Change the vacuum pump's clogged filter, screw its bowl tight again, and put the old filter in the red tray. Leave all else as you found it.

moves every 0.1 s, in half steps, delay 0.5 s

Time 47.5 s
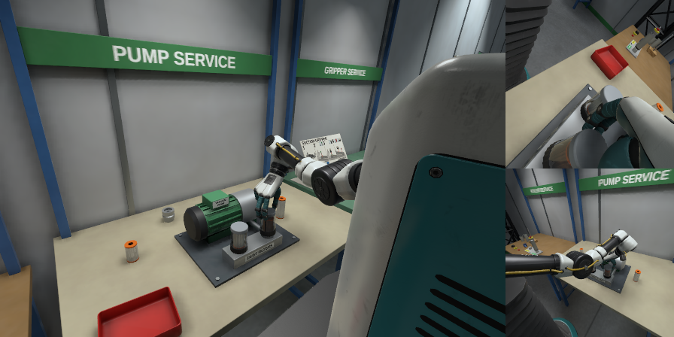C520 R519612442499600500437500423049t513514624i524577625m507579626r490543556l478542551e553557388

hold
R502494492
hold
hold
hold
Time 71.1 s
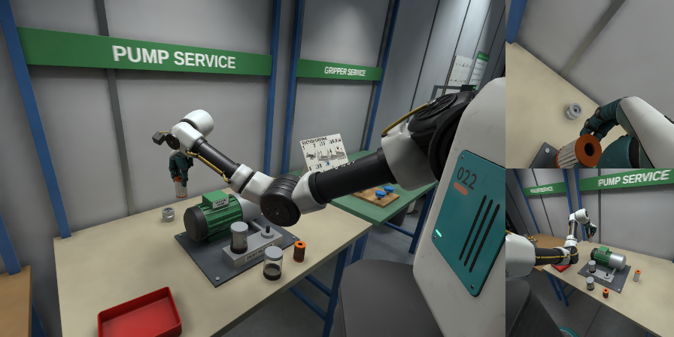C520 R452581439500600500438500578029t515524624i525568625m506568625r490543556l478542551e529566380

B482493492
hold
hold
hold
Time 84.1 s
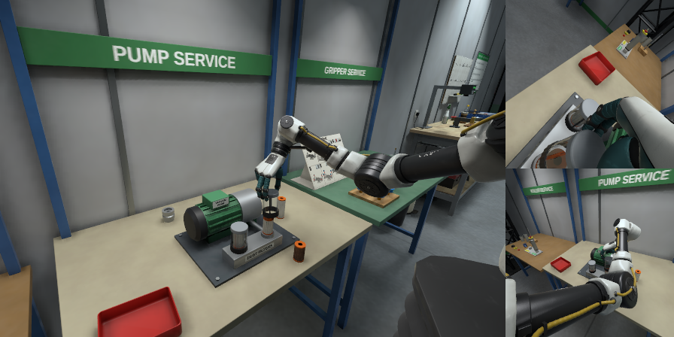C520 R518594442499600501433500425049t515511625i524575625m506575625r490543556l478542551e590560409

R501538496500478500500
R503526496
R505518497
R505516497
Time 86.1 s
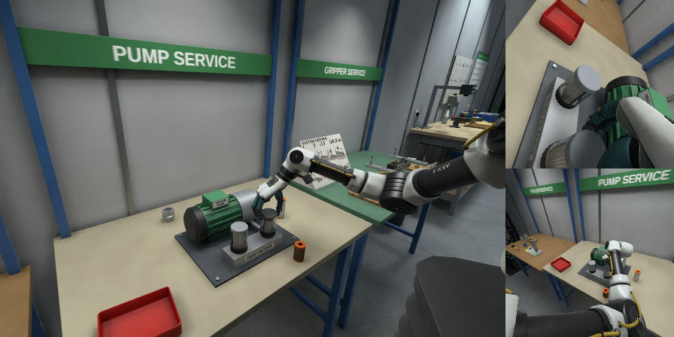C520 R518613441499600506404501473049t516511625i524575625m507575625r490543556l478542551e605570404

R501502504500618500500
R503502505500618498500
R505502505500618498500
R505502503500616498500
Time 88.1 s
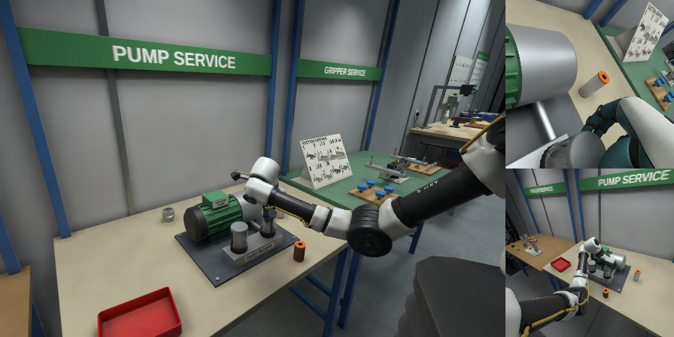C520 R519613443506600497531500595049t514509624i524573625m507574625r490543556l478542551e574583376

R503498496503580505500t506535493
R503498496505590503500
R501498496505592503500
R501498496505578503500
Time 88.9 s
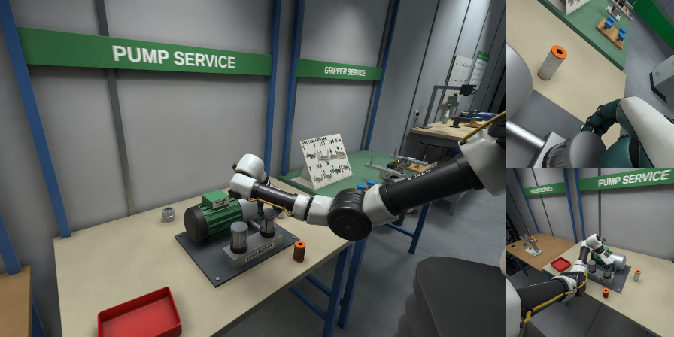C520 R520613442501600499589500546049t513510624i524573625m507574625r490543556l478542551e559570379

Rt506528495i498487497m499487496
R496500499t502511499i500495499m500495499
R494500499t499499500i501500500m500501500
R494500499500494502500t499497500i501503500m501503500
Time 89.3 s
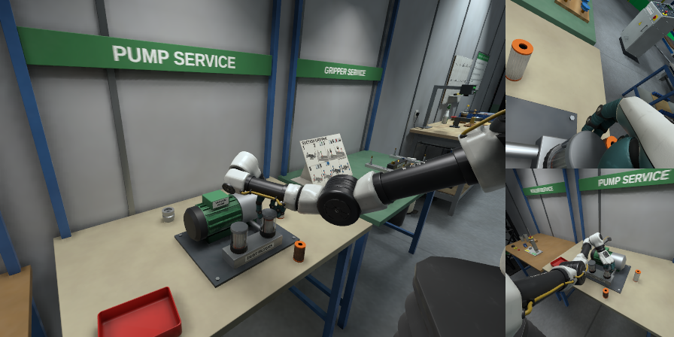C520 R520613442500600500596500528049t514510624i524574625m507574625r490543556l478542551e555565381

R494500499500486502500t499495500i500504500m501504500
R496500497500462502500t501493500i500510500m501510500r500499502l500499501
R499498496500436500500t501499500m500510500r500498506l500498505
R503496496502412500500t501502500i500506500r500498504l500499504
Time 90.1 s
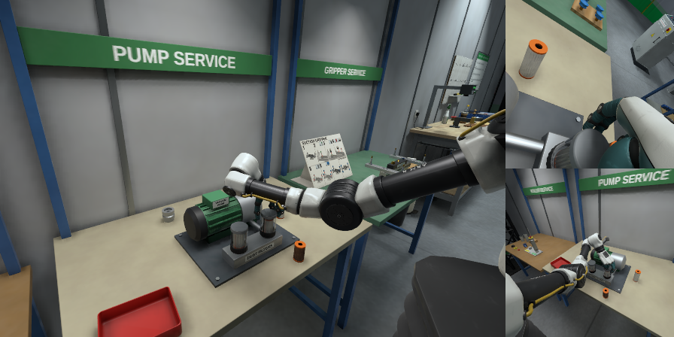C520 R518614442500600500586501550066t514504624i524584626m507585625r490542558l478541552e559571379

R500496498500384500500m500499500
R500496498500384500500r500500501
R500496498502384500500
R501496496500384502500
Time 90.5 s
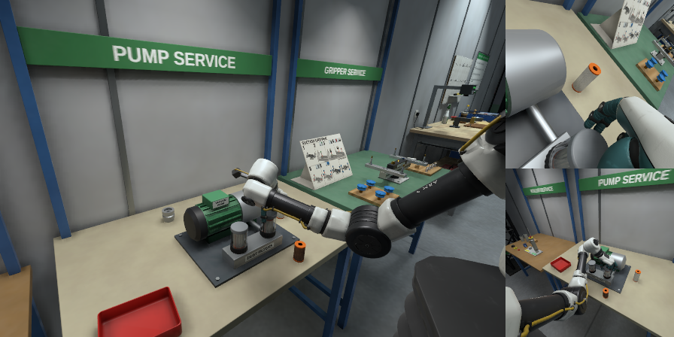C520 R519614442499600500528500596064t515507624i524586625m507586625r490540565l479539558e578585375

R501496496500384502500
R500496498498392502500
R500496500498402502500
R498496500498406502500
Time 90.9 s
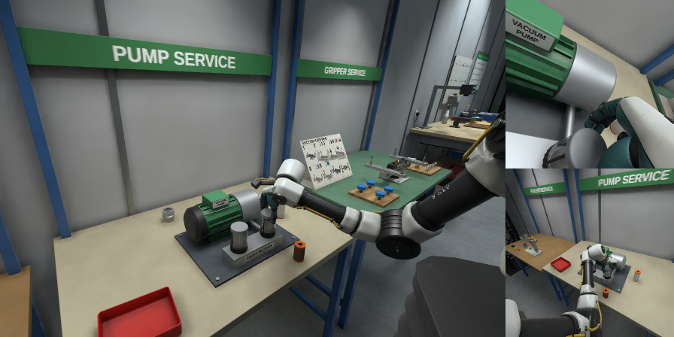C520 R519614442501600501450500587063t515508624i523586625m507586625r490540566l478539559e600587384

R498494500498408502500
R500496500498408500500
R500496500498406500500
R500496500500404500500
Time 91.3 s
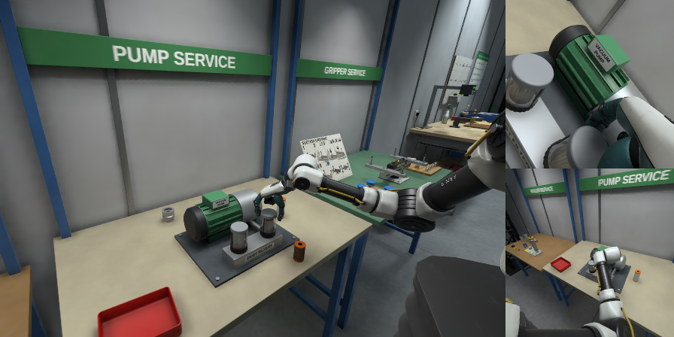C520 R519614442500600501404500529063t515508624i523586625m507586625r490540566l478539559e613576399

R498494498500406500500
R498494498500412500500
R499494496498418500500
R501494494498438500500
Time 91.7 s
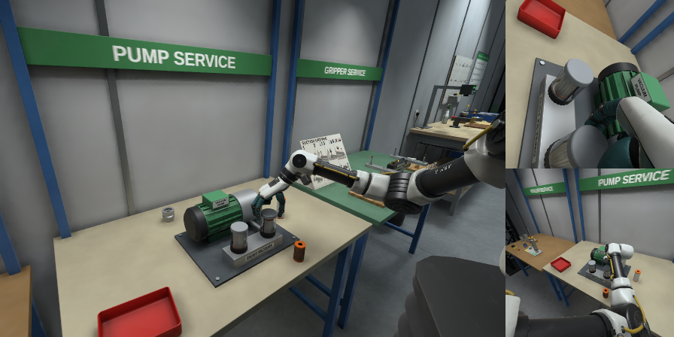C520 R519614442500600501406501465063t515508624i523586625m507586625r490540566l478539559e604570405

R502494492500468498500
hold
R505496497
R505496497500500500500
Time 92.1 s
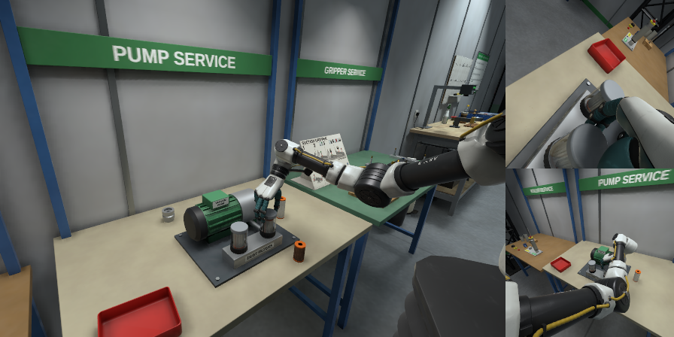C520 R519614443499600501437500422063t515508624i523586625m507586625r490540566l478539559e588565405

hold
R501496496
Rt500505500i500495500m500495500
R501496496500502500500
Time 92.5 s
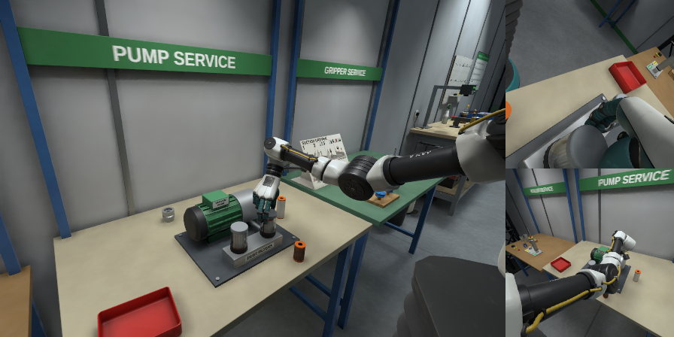C520 R519614442499600500455500411063t515508624i523586625m507586625r490540566l478539559e576560404

Rt500505500m500495500
R503496496500504500500t500504500i500501500m500495500
Rt500504500m500495500
R504496499500504500500t500499500i501500500m500499500
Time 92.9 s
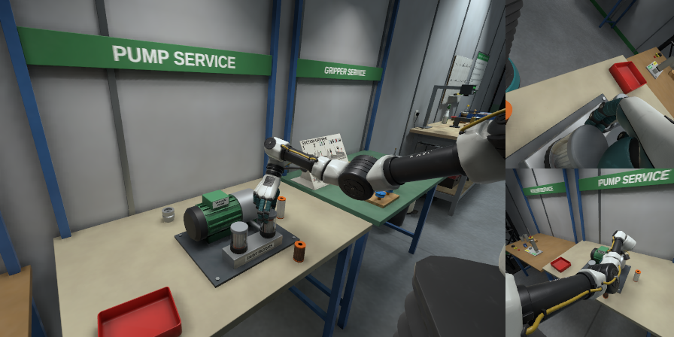C520 R518614442499600500455500411062t515508624i523586625m507585625r490540566l478539559e576560404

R503494496500504500500t501511499i500493500m500494499r500500498l500500499
R503496496500506500500t502523496i499487499m499488497r500500497l500500497
R503496496502514500500t503531493i498483498m499483496l501500497
R502496498502536500500r500500497
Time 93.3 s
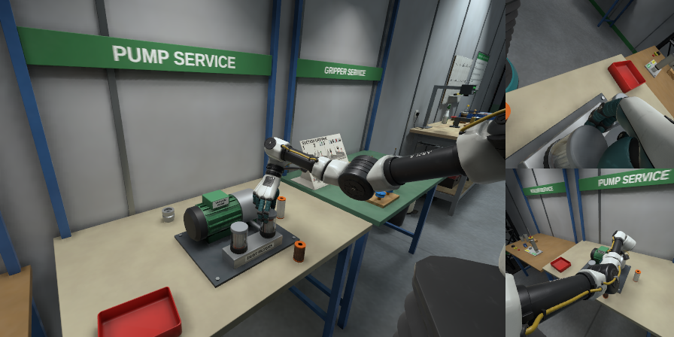C520 R518614442499600500454500411053t515513624i523583626m507581626r490540566l478539559e576560404

R502496498500560500500t503532492i499483497m500482495r500500497l501501498
R504496499500582500500m500483495l501501498
R504496499500594500500r500500497l500500498
R502496498500598500500r500500497l500500498
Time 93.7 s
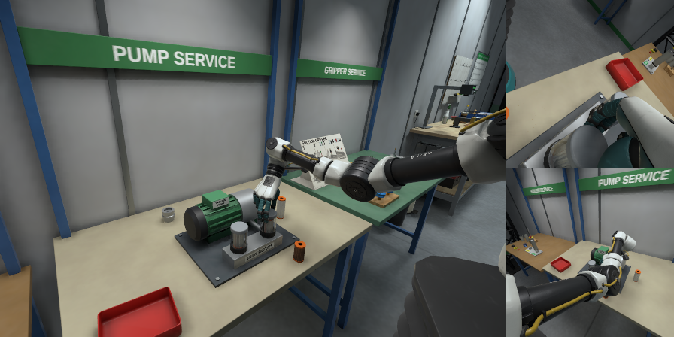C520 R518614442500600500451500413050t514516624i524581626m506580626r490540564l478540557e577561404

R501496496500598502500
R501496496502596502500r500501497l500501498
R501496496502594502500
R498496498500594502500
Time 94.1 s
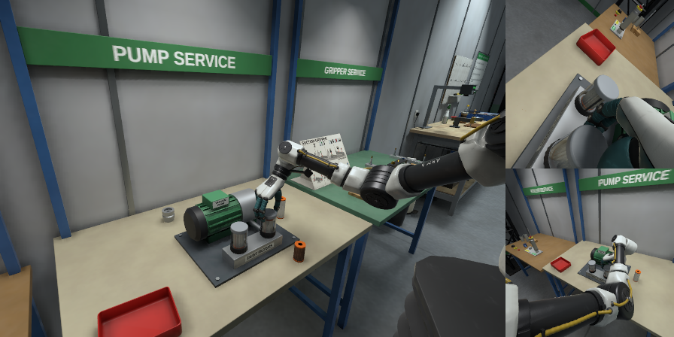C520 R519614442500600501418501442049t514516624i524581625m507579625r490540561l479540555e593567405

R498496498500598502500r499501499l500501499
R498496498500606500500
R496494499500612500500
R496494499500616500500r500502499
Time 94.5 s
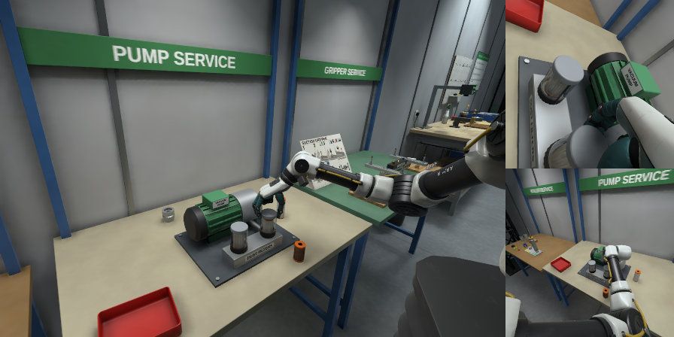C520 R519614442500600500400500506049t514516624i524580625m507579625r490540558l479541553e611572403

R496494499502618498500
R496494499502616498500
R496494499502596498500
R498494502500568498500
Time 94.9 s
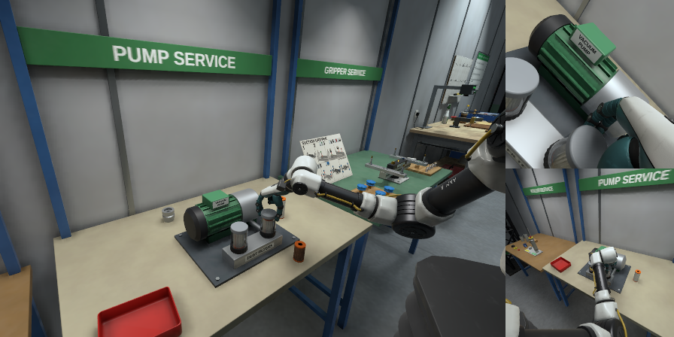C520 R519614442500600499427500568049t514515624i525580625m507579625r490541557l478542551e610582393

R498494502500548498500t507533491i498486498m500485496
R500494502500540500500
R498494502500540500500
R498494502500540500500
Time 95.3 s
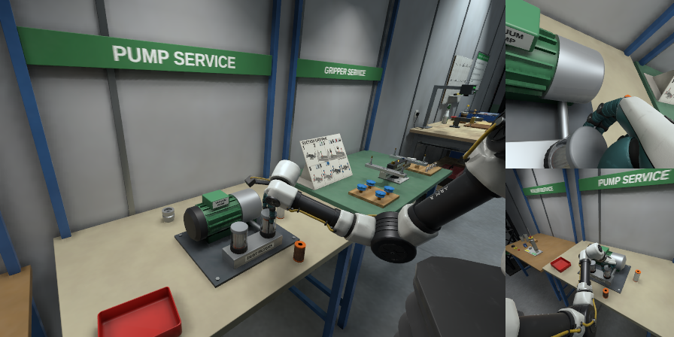C520 R519614441499600500504500600049t512515624i524579625m506578625r490543556l478542551e585588376

R498494502500538498500
R498494502500538500500
R498494502500540500500
R498492502500540500500
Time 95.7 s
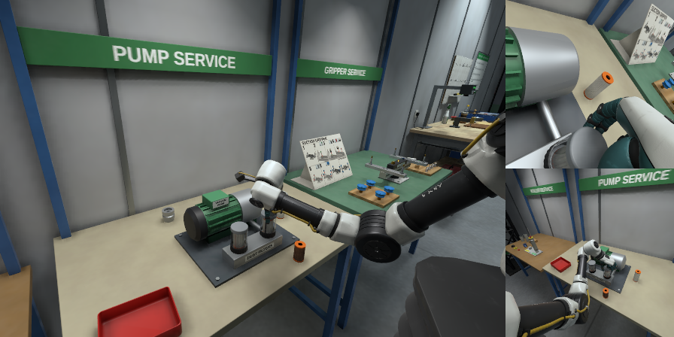C520 R519614442499600500531500595049t513514624i524578625m506577625r490543556l478542551e579586375

R498492502500538500500
R498494502500540500500t508534491
R498494502500556500500
R498494502498578500500
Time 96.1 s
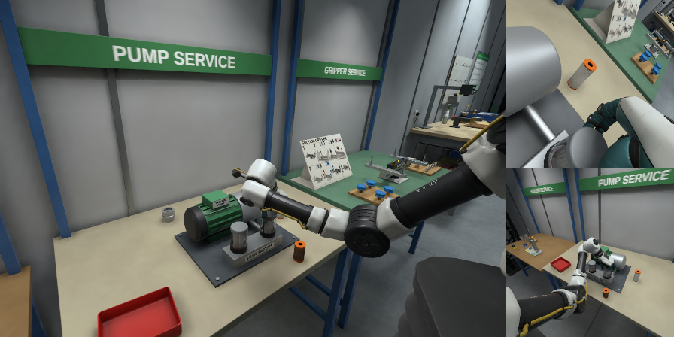C520 R519614441499600500555500584049t512514624i524578625m506577625r490543556l478542551e572582375

R500492502498578500500
R500492502500548500500t509534492i498486498
R500492502500518500500
R502492502
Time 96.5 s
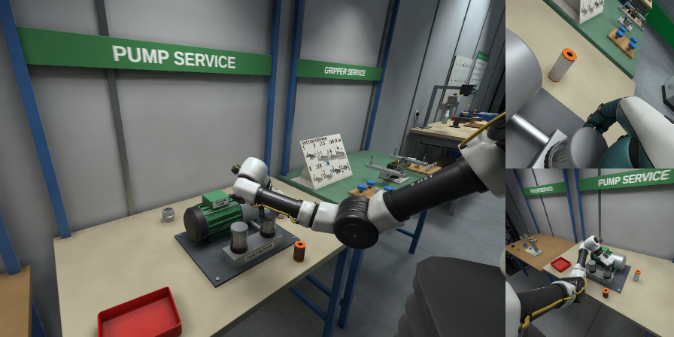C520 R519614441499600501580500560049t512514624i524578625m506578625r490543556l478542551e563575377

hold
Rt508529494i499487498m500487497
Rt503513499i499495500m500495499
Rt500499500i500501500m500501500
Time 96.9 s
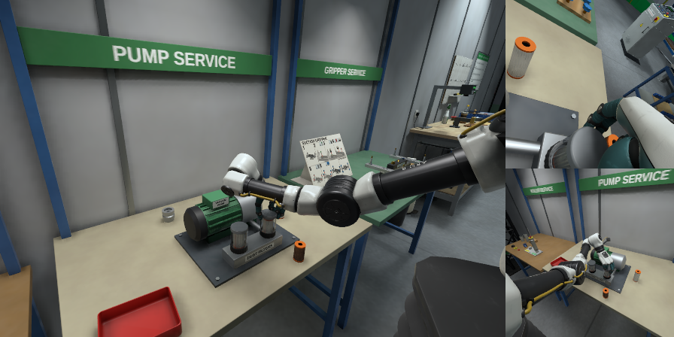C520 R519614441500600501596500529049t512515624i523579625m506578625r490543556l478542551e555565380

R500490502500496500500t500498500i500503500m500503500
R500492500500488500500t501496500i500505500m500505500
R500494498498466500500t502492500i500508500m501508500r500499504l500498502
R501496494498438500500t502494500i500504500l500499503
R503496495498412500500t502497500m500502500r500498507l501498506
R503496495500394500500t501501500i501499500m500499500
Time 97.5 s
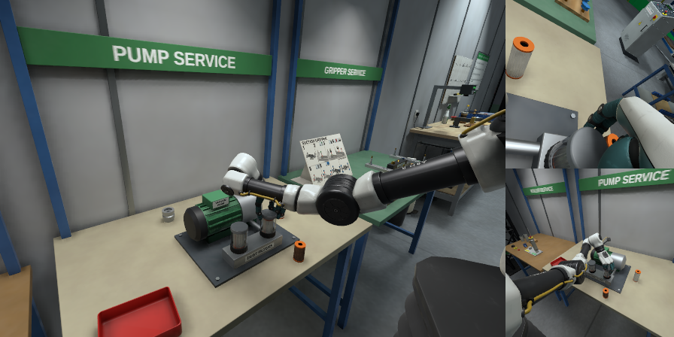C520 R519614442500600501596500528052t512513624i523580626m506579626r490543556l478542551e555565381

R503496496500386500500t501502500r500500503l500500503
R502496498502384500500r500500502l500500502
R500498498500386500500r500500502l500500502
R500498498500384500500
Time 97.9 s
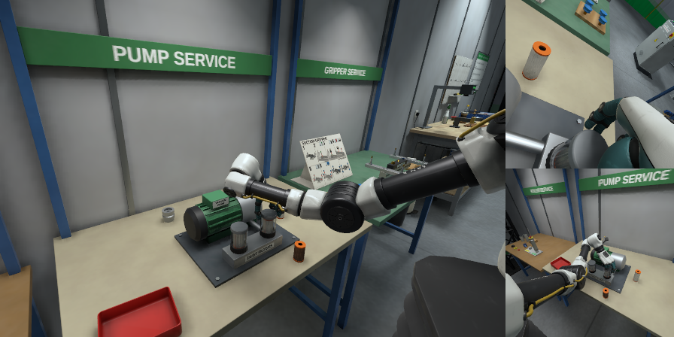C520 R518613442500600500587500549065t514506624i523587626m506587626r490542559l478540553e559571379

R500496498500384502500
R501496496500384502500r500499501
R501496496500384502500
R499496496500384502500
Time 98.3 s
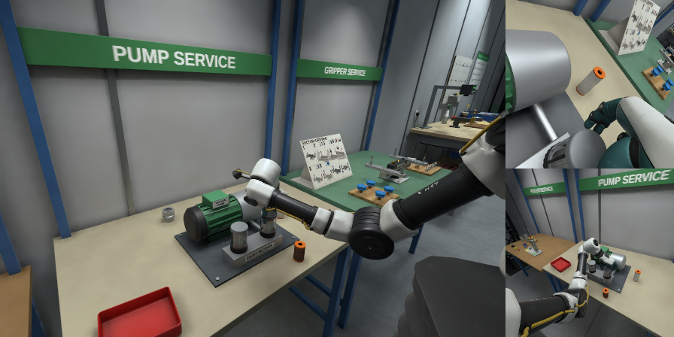C520 R519613442500600500520500598064t515507624i524586626m506586626r490541564l478540558e583587376

R498496498498390502500
R498496500498396502500
R500496500498404502500
R500494500498406500500
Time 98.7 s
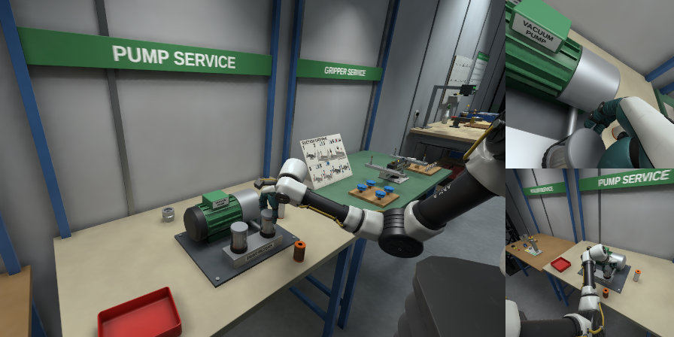C520 R519614442501600501452500588063t515508624i524586626m506586626r490541565l478540559e599587384

R500494500498406500500
R500496500498406500500
R500496500498406500500
R498496498498408500500
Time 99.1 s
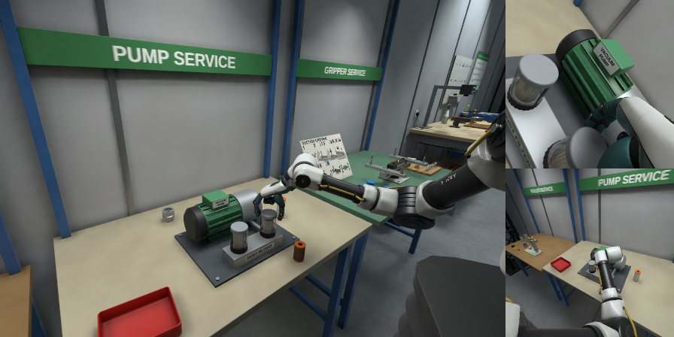C520 R519614442500600501402500521063t515508624i524586626m506586626r490540566l478540559e613574401

R499494496498412502500
R499494496500416500500
R501494494500438500500
R502494492500468498500
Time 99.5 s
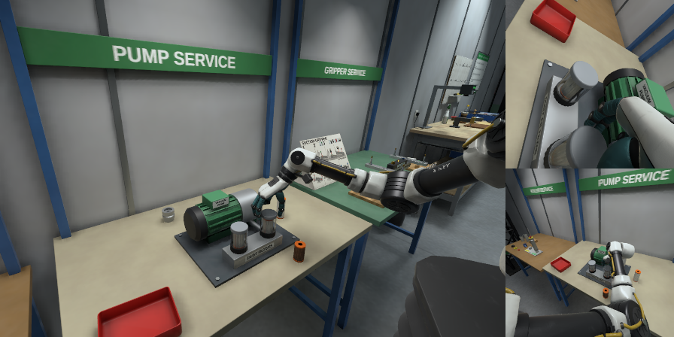C520 R519614442501600501409501458063t515508624i524586626m506586626r490540566l478540559e600568405

R505494497500490498500
hold
R503496496
hold
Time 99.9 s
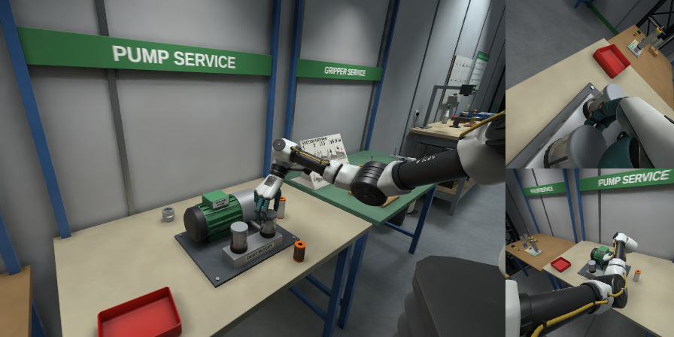C520 R519614442499600501443500418063t515508624i524586626m506586626r490540566l478540559e583563405

hold
R501496494
hold
R503496495
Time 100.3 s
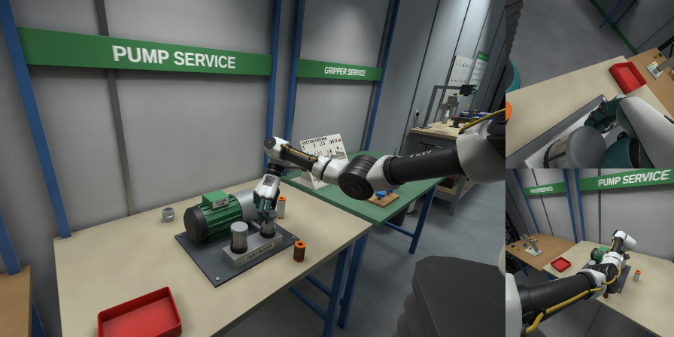C520 R519613442499600500456500410063t515508624i524586626m506586626r490540566l478540559e576560404

hold
hold
Rt500501500m500499500
R503496496500502500500t500505500i500496500m500495500
